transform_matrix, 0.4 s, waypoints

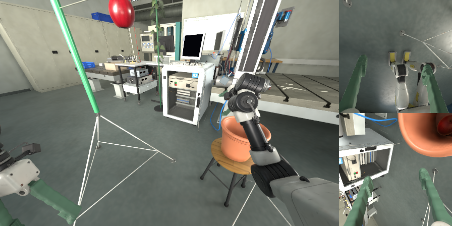R 826 -513 789, 68 -25 -69, -67 17 -72, 106. L 501 228 727, -22 -20 -95, -9 -97 22, 124. Camera 321 -25 1083, 83 -24 -50, -28 -96 0
right matrix: -0.297 -0.672 0.678 0.826 -0.953 0.168 -0.251 -0.513 0.054 -0.721 -0.691 0.789; gripper: 0.106
left matrix: 0.972 -0.086 -0.220 0.501 -0.132 -0.971 -0.201 0.228 -0.197 0.224 -0.954 0.727; gripper: 0.124

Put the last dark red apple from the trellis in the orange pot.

right matrix: -0.080 -0.521 0.850 0.822 -0.949 -0.221 -0.225 -0.403 0.305 -0.824 -0.477 0.884
left matrix: 0.972 -0.086 -0.220 0.501 -0.132 -0.971 -0.201 0.228 -0.196 0.224 -0.955 0.727
